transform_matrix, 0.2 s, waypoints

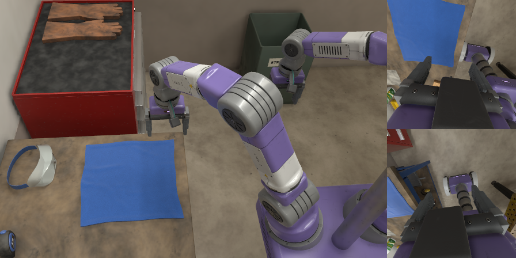R 422 81 1136, 0 0 -100, 0 -100 0, 94. L 304 458 1147, 0 0 -100, 0 -100 0, 94. Camera -391 485 1974, 64 -10 -76, -10 -99 5
right matrix: 1.000 0.000 0.000 0.422 0.000 -1.000 0.000 0.081 0.000 0.000 -1.000 1.136; gripper: 0.094
left matrix: 1.000 0.000 0.000 0.304 0.000 -1.000 0.000 0.458 0.000 0.000 -1.000 1.147; gripper: 0.094

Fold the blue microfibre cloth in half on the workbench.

right gripper: 0.054
left gripper: 0.054
